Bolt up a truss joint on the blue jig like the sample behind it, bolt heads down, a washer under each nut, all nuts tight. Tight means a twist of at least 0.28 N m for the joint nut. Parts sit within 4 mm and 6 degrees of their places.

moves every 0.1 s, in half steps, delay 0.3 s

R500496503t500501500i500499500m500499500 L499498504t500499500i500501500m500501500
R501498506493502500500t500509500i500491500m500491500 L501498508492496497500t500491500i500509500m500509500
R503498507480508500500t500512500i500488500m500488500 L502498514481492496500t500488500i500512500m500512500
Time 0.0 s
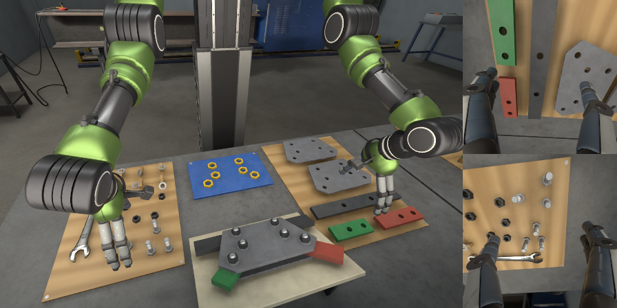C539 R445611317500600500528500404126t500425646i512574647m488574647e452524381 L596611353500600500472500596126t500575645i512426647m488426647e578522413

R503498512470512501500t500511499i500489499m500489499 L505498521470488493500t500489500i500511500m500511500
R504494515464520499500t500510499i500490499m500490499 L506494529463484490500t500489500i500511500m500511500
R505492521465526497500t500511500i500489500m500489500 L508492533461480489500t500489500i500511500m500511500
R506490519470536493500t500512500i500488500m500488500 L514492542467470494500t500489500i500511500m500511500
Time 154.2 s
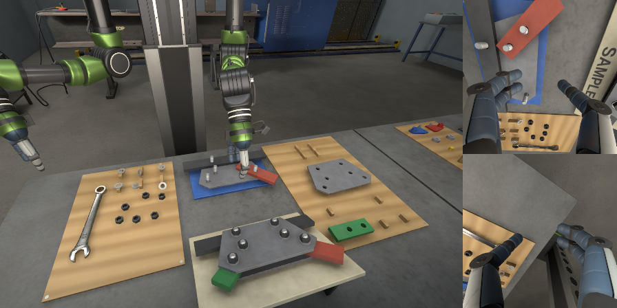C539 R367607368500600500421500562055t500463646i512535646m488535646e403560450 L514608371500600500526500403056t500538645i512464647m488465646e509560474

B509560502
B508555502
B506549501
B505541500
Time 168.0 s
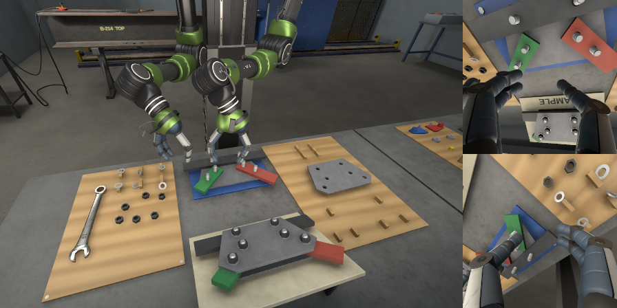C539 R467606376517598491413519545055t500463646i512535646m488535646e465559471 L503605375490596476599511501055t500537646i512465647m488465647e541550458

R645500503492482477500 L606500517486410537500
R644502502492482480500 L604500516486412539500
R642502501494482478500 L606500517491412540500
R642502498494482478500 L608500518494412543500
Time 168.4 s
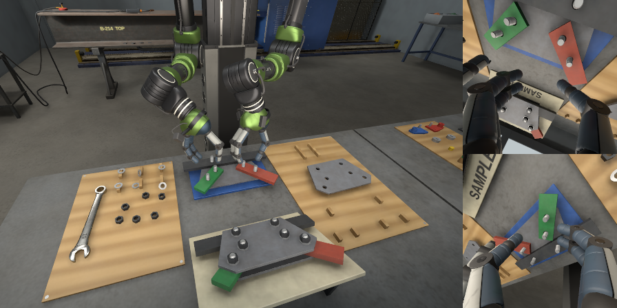C539 R489606375528595489411530535055t500463646i512535646m488535646e463559474 L520605377489592462584530546055t500537646i512465647m488465647e552555465

R640500497494482478500 L612500519498412543500
R640498494494482478500 L615500518500412544500
R638498496494482478500 L619502516505414545500
R641498496496482478500 L620502518507414545500
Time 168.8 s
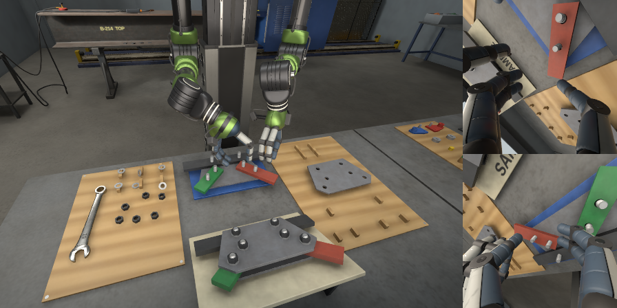C539 R515606375541591489413542524055t500463646i512535646m488535646e459560470 L539605379490586451538549578055t500537646i512465647m488465647e562559475

R640498497496482478500 L622500516509414546500
R642498498496482478500 L622498516511416547500
R640498497496482478500 L623498514511416550500
R640498497498482479500 L623498514513418551500
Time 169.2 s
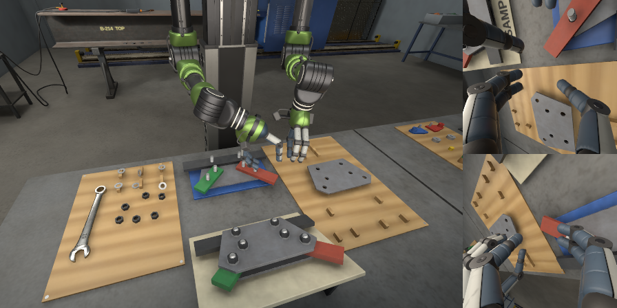C539 R537606374552585492416552514055t500463646i512535646m488535646e461560461 L558606382493586449486549586055t500537646i512465647m488465647e567560481

R636506496498482479500 L622498516514418552500
R626518497498484482500 L618498514515420555500
R597542496499488484500 L614498513516422556500
R564560497498492489500 L609498512518424557500
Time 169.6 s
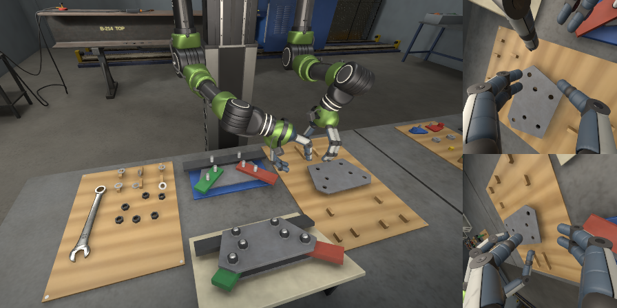C539 R557606374560580496421560506055t500463646i512535646m488535646e465560453 L575606384491587451442536574055t500537646i512465647m488465647e569560481

R532552496 L607498513518426560500
R513532499500498497500 L606496514519428563500
L602496516516428563500
L599496517514426562500
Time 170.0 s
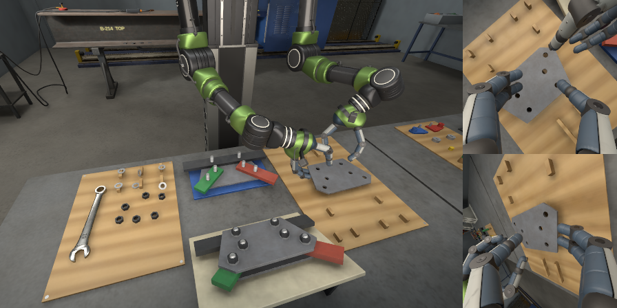C539 R572613373566575499425566501055t500463646i512535646m488535646e473558443 L593606385484588455410506543055t500537646i512465647m488465647e574559479

L597504516510426561500
L593514515508426560500
L579532513510436554500
L559552510517450549500
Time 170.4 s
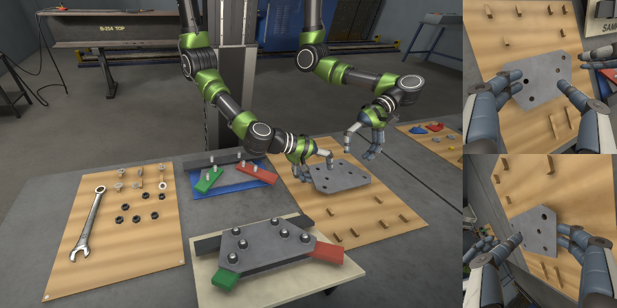C539 R573616373567574500426567501055t500463646i512535646m488535646e475557440 L609606388472584454404471504055t500537646i512465647m488465647e582558476

L538554505529468553500
L522546501541484559500
L511526498537494548500
L503510500523498529500
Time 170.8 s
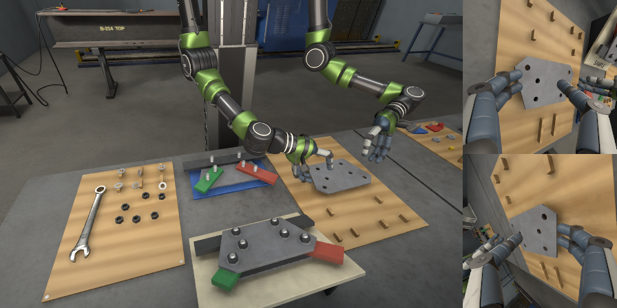C539 R573616373567574500426567501055t500463646i512535646m488535646e475557440 L622613390462578450425442468055t500537646i512465647m488465647e591555474

hold
hold
hold
hold
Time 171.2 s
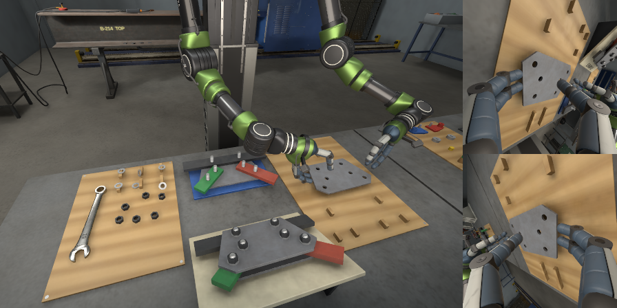C539 R573616373567574500426567501055t500463646i512535646m488535646e475557440 L623616389446575460439433457055t500537646i512465647m488465647e601550467

hold
hold
hold
R496500499 L496498499
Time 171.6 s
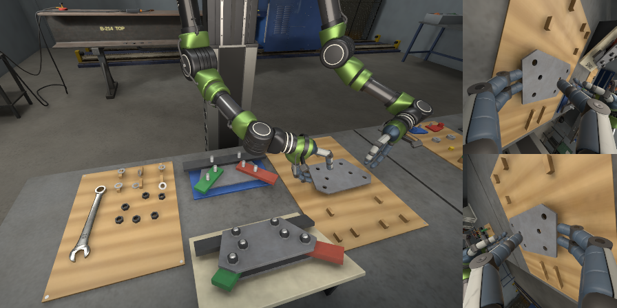C539 R573616373567574500426567501055t500463646i512535646m488535646e475557440 L623616390446575461439434456055t500537646i512465647m488465647e601550466

hold
hold
R497498500
hold
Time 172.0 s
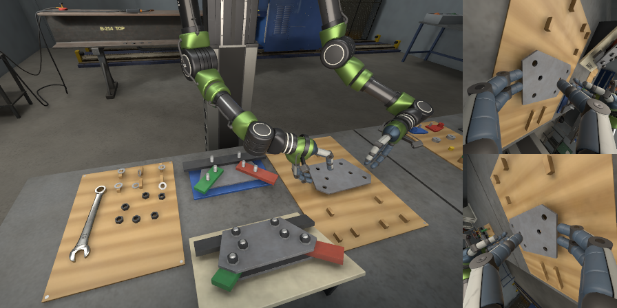C539 R573616373567574500426567501055t500463646i512535646m488535646e475557440 L623616389446575461439434456055t500537646i512465647m488465647e601550466

hold
R506512505 L494512501
R513526507498498499500 L489526502
R514536508 L487536501
R513536507 L489538502
R509530504 L490532500
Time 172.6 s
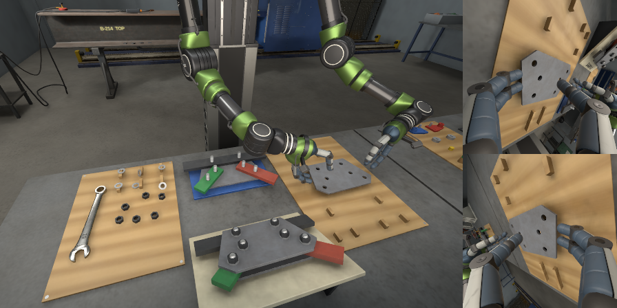C539 R573616373567574500426567501055t500463646i512535646m488535646e475557440 L623617389446575461439434457055t500537646i512465647m488465647e601550466

R509524504 L488524499
R511514505 L485512497500498500500
R514506508 L481504496
R519502508 L476500495
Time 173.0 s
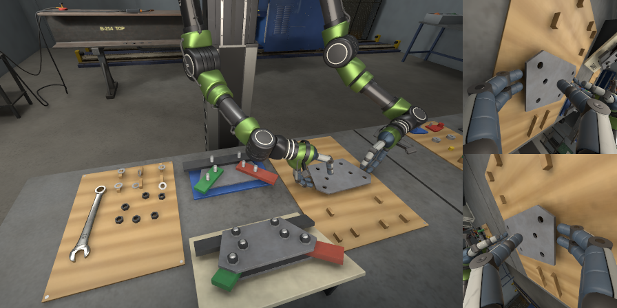C539 R576622374567574500426567500055t500463646i512535646m488535646e478556437 L621623389446575461439433456055t500537646i512465647m488465647e603549464

R519500508 L475498494
R521498508 L475498494
R520498510 L475500494
R517498507
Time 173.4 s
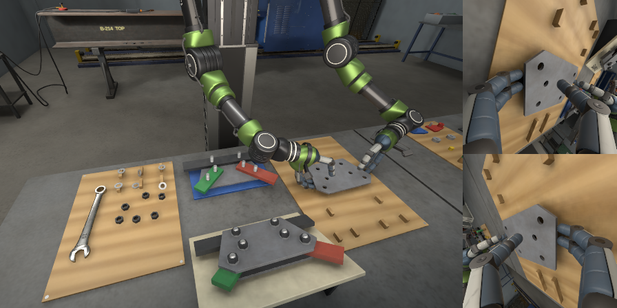C539 R578624374567574500426567499055t500463646i512536646m488536647e480555436 L619624388446575460440433456055t500537646i512465647m488465647e602549464

Rm500498500 Lm500502500
Ri500497501 L488500499i500502500
Rm500497501 Li500503500m500503500
hold
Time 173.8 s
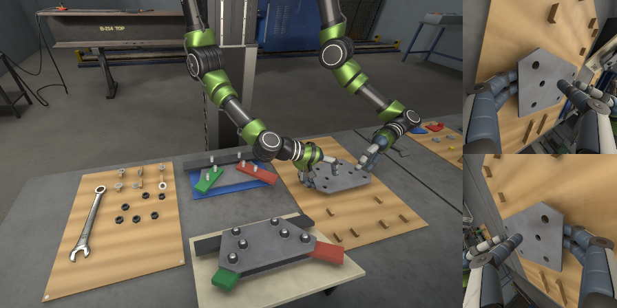C539 R581624375567574500426567499057t500463646i512537646m488537646e482555435 L616624387447575460439434456057t500537646i512463647m488463646e599551465

Ri500497500m500496501 Lm500504500
R500496503 Li500504500
R500490503i500496500m500496500 L493492503
R500480503 L492482501m500505500
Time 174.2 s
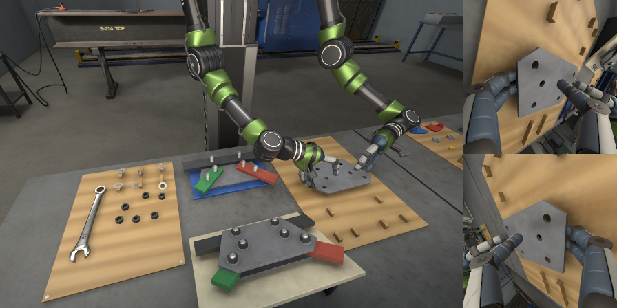C539 R581624375567574500426567499056t500463646i512537647m488537647e482555435 L616624387447575460439434456057t500537646i512463647m488462646e599551465

R500464503 L492466501i500504500
R502446501i500495499 L493448503i500505500m500506500
R500432503m500494499 L495434504i500506500
R495426504 L490426503i500507499m500507500
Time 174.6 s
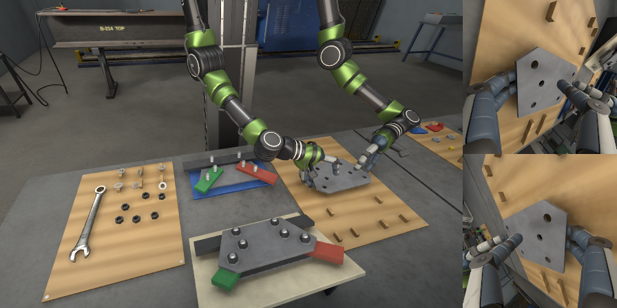C539 R582623376567574500426567500057t500463646i512537647m488538647e481555436 L615623387447575461440434456058t500537646i512462647m488462647e597552466

R473428503i500495499 L468428504m500508499
R444436502i500495499m500494499 L440438504i500507499
R411454500 L409456503499502502500m500507499
R386470502 L386472504m500507499
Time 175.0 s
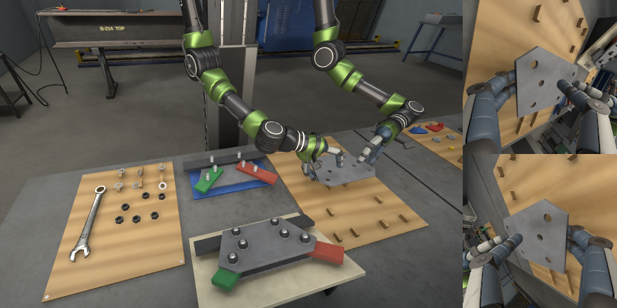C539 R581614376567574500426567499056t500463646i512536647m488537647e479556439 L615614387447575460440434456057t500537646i512463647m488462647e594554469

R370482505500502500500 L370484505i500506499
R364490508 L367490508
R364494508 L367494508
R364496508i500496500m500495500 L365494509500502500500
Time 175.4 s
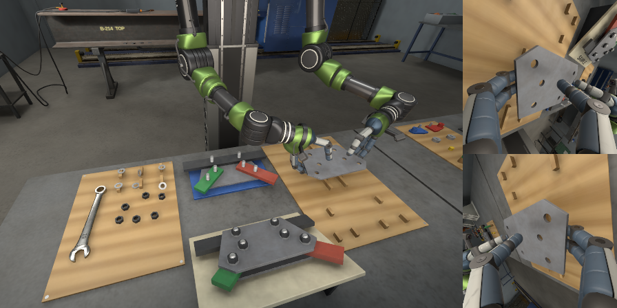C539 R568608376567574500426567500055t500463646i512536646m488536646e472559445 L602608387446574461440433456055t500537646i512464647m488464647e584557475

R365496509 L367496508
R367496510 L368496506
R367496510502502501500 L368498506
R365496509 L368496506
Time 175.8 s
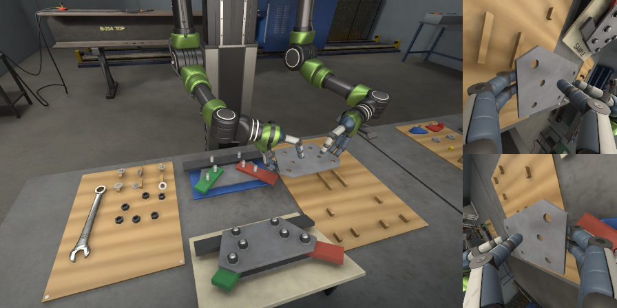C539 R547608376568574499426568500055t500463646i512536646m488535646e464560454 L580608388446575461439433457055t500537646i512465646m488465647e573560485

R364496508 L367496508i500504500m500504500
R364494508m500496500 L367494508
R365494509 L368496509
R365494509499502502500 L368498509499502502500
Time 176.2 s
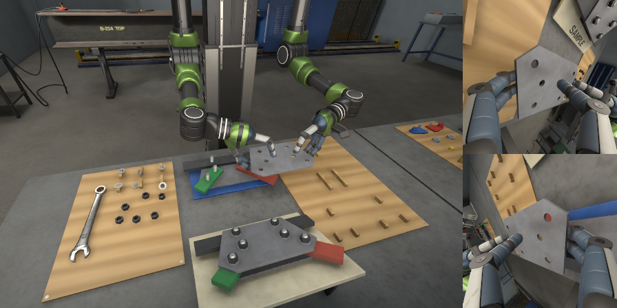C539 R523608377568574499426568501055t500463646i512536647m488535647e461560462 L557608388446575462439434457055t500537646i512465646m488465647e566560496

R367494508 L368498509m500505499
R372494507 L371502508
R396510504 L397514507
R426526504 L428526507m500504499
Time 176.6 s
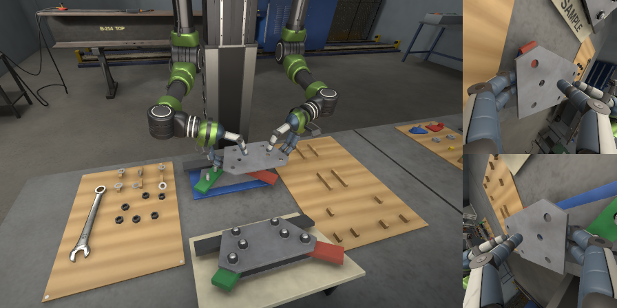C539 R502608378568573498427568502055t500463646i512536647m488536647e462560464 L536608389445575462439433457055t500537646i512464647m488464647e566560501

R458526504m500496499 L461526506500500500500
Li500504499
R493504503m500496499
hold
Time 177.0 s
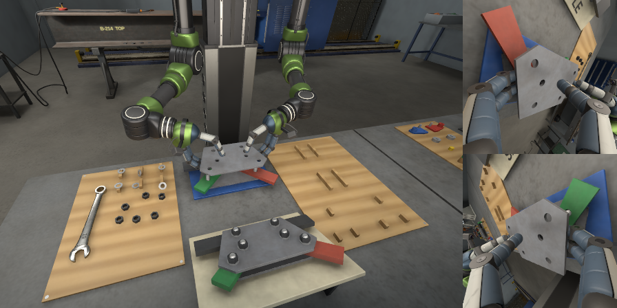C539 R488611378568573498427568502055t500463646i512536647m488536647e462560460 L522612390445574462439433458055t500537646i512464647m488465646e568560502

hold
Lm500503499
L500498503
R499500504 L502500501500502497500m500502500
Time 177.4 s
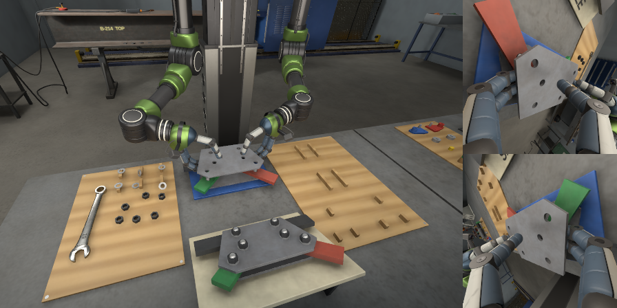C539 R487612378568574498426568502054t500463646i512535647m488535646e462560460 L521613390445574462439433458055t500537646i512465646m488465646e568560502

R501506506500502500500m500498500 L503502502
R503510510498504499500 L505504504500504497500
R503510510500504497500 L506504505500504497500
R503506510
Ri500497500 L502500504500500497500
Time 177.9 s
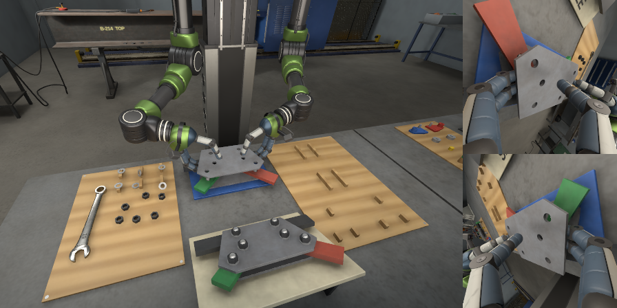C539 R488613379568573498427568502055t500463646i512535647m488535647e462560460 L521614390445574462438433459055t500537646i512464646m488464647e568560501

hold
hold
hold
R500498503 L502500504
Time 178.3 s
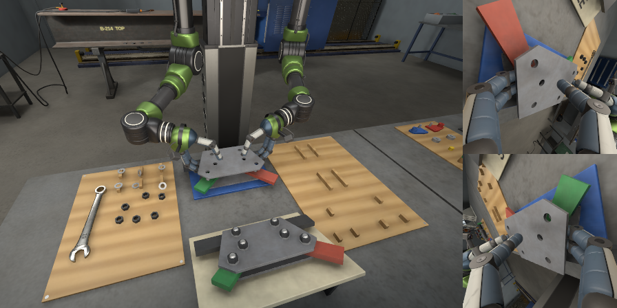C539 R488614380569572497428569503055t500463646i512536647m488536647e462560461 L522614390445575462437434459055t500537646i512464646m488464647e568560501

R500502503 L502502504
R500504503i500497499 L502504504
R500506503 L500504503
R500506503 L502506501
R500506503 L502506501
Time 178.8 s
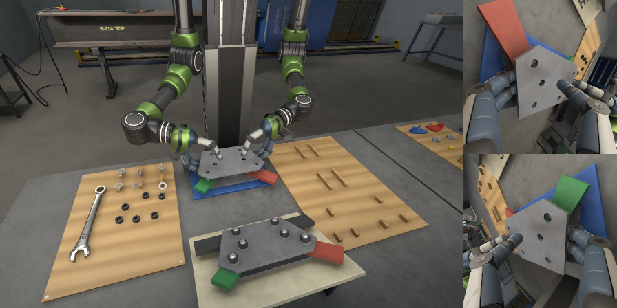C539 R488615380569572497428569503055t500463646i512536647m488536647e462560460 L522615390446575462437434459055t500537646i512464646m488464647e567560501

hold
hold
Ri500496500
hold
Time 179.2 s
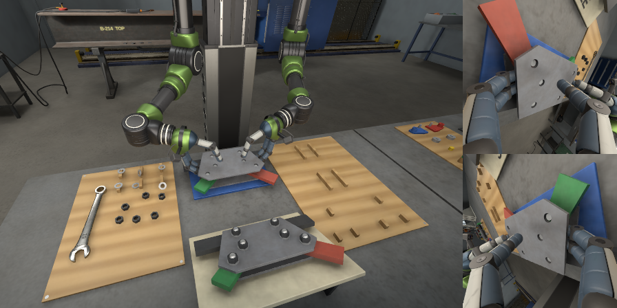C539 R488616380569572497428569503055t500463646i512536646m488536647e462560460 L522616390446575462437434459055t500537646i512464646m488464647e567560500

hold
R496496502 L504498505
R490496503 L507500507i500504500
R488498503m500498499 L509502509
R488498503 L509502509i500504500
R490502503 L507504507
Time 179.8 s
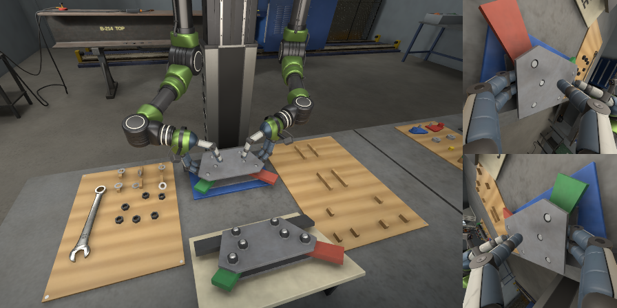C539 R488617380569572497428569503055t500463646i512535647m488536647e462560460 L522617390446575462437434459055t500537646i512464646m488464647e567560500

R493504503i500498499 L505506506
R493506503 L507508507
R490506503 L510508510i500503499
R483504503i500498500m500497500 L513504512
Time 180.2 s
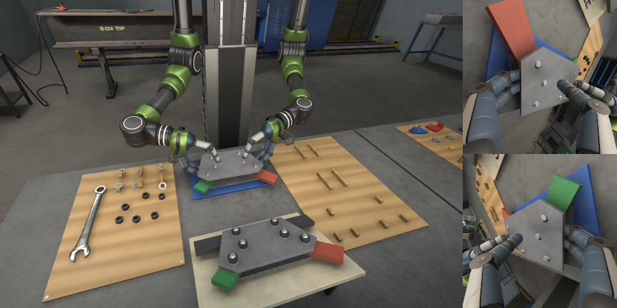C539 R486617380569572497428569503055t500463646i512535647m488536646e462560459 L523618391446575462437434459055t500537646i512465647m488464647e567560501

R480500503500500503500m500497500 L517502514
R477498505i500499500 L518500516i500503499m500502499
R477498505 L517502514i500498500m500499500
Rm500500499 L512502514m500496501
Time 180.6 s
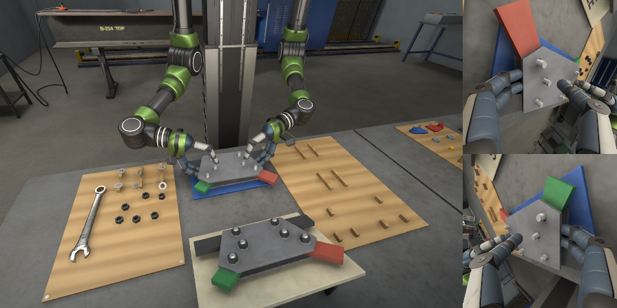C539 R484619380569572497428569503055t500463646i512536647m488535647e461560458 L525619392446575462437434459053t500537646i512467646m488467646e567560501

R491500506i500500499m500502500 Lm500495501
Ri500501500m500505500 Lm500493501
Rm500506501
Rm500508501 L501502506m500491500
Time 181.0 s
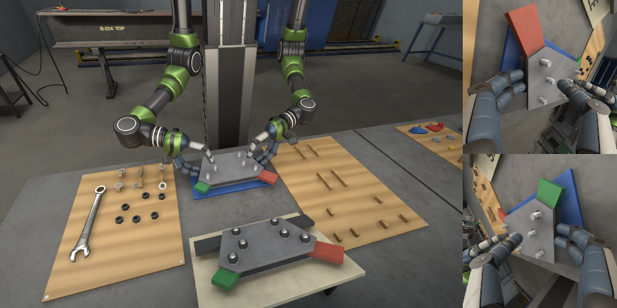C539 R482618380568573497427568503052t500463646i512535646m488530646e461560457 L527619393446575462437434459052t500537646i512466646m488470646e567560502

Lm500490500
Rm500509501 Lm500489500
R499494504m500510501 L501496506m500489500
R496464505500500503500m500510500 L503466507m500489500
R491432506500498510500m500510500 L512436511503498500500m500490500
R483426507501498523500m500503500 L546428515505492494500
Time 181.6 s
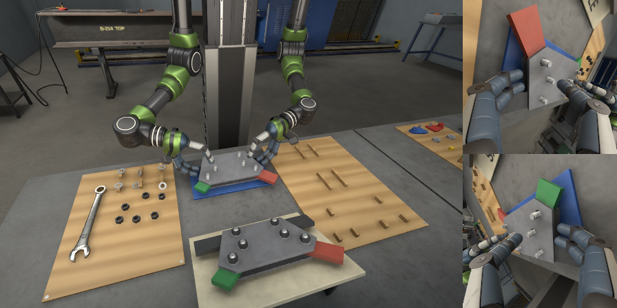C539 R481618380568573497427568503053t500463646i512535646m488532647e461560457 L528619393446575462437434459053t500537646i512465646m488468646e567560503

R474440509502496536500m500497500 L584442521508486489500m500503500
R469464509500496544500m500495500 L615466526512482484500m500506500
R464480509501494550500 L632482529514478483500m500506500
R464490509501494550500 L638492530516478482500
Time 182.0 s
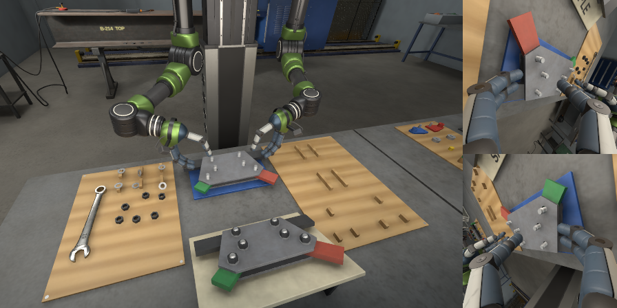C539 R479609381560580498420560502057t500463646i512536646m488540647e462560461 L533610395449577462436437456058t500537646i512465646m488458646e566559508

R464492509500494552500 L640494534517476483500
R464494509500494552500 L638494538518478481500
R463496510500494552500 L638494540518476481500
R463496510500494552500 L638496545518476481500
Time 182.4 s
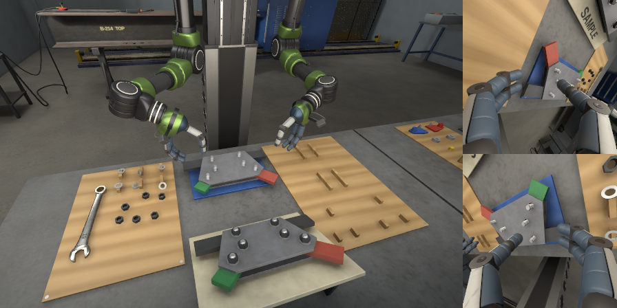C539 R473607382540592500408540500055t500463646i512536646m488536647e463560463 L552608399459583463437445446055t500537646i512465646m488463646e562558511

R463496510499494549500 L637498549520476482500
R473496507499496536500 L634500557521478485500
L633500561521478485500
L631500567521478485500
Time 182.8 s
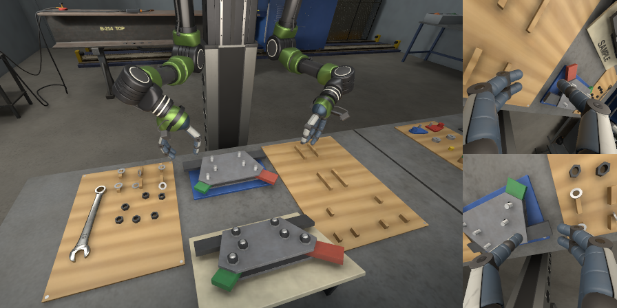C539 R467607383513599501401513497055t500463646i512536646m488536647e463560465 L574607405472590467440457433055t500537646i512465646m488464646e557558510

L630498569522478484500
L628498572522478486500
L625500573522478486500
L623502576522478486500
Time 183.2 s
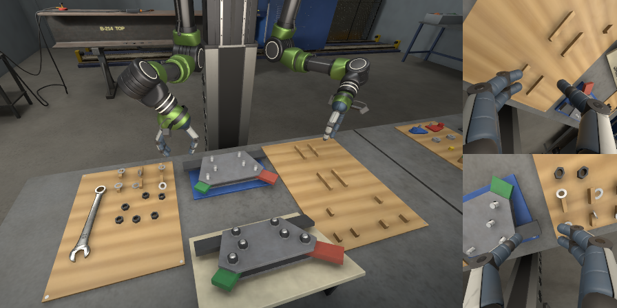C539 R464606383501600500400501496055t500463646i512536646m488536647e463560467 L595607415482595474446468422055t500537646i512465646m488464646e555558505

L624502577524478488500
L622502580523478489500
L620500584523478489500
L617500584524478490500
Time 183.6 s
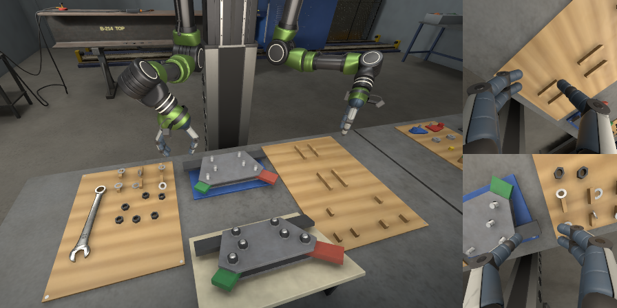C539 R464607383500600500400500496055t500463646i512536646m488536647e463560467 L615607426491598483454481413055t500537646i512465646m488464646e556559500

L612498578523480492500
L582498557517484493500
L547498534
hold
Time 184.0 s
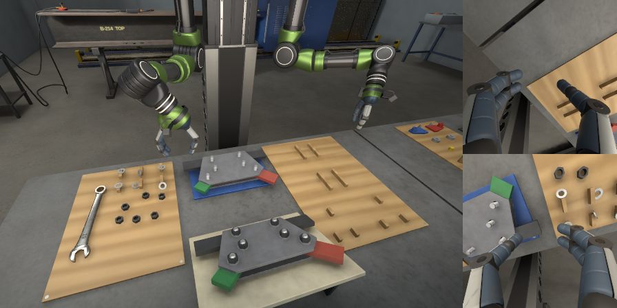C539 R464607383500600500400500496055t500463646i512536646m488536647e463560467 L634607439497600495465494407055t500537646i512465646m488464646e562560494

hold
hold
hold
hold
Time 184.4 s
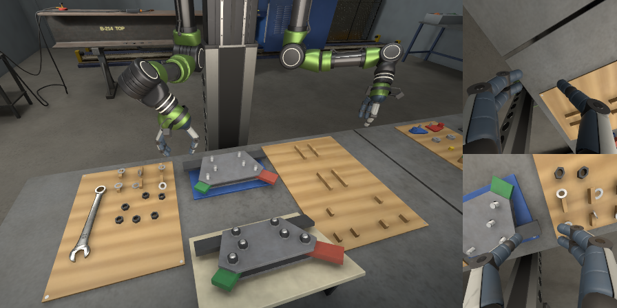C539 R464606383500600500400500496055t500463646i512536646m488536647e463560467 L642607445500600501470500405055t500537646i512465646m488464646e567560492

hold
R500500503
hold
R499500504
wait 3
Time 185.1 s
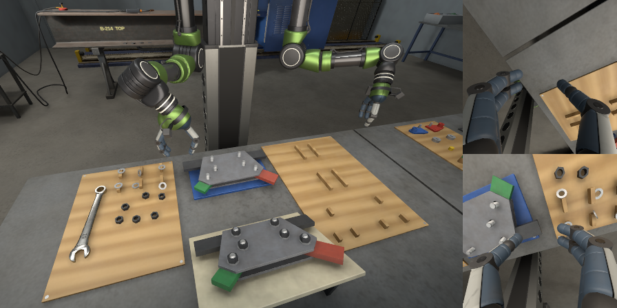C539 R464607384500600500400500496055t500463646i512536646m488536647e463560467 L642607445500600501470501405055t500537646i512465646m488464646e567560492

R499498502
R499488502e500490500 L499490502e501490498
R499472502e500474500 L499472502e501474498
R499454502e500458500 L499452502e503458500
R499440502e500448500 L499438502e503448500
R500434503e500444500 L499434502e503444500
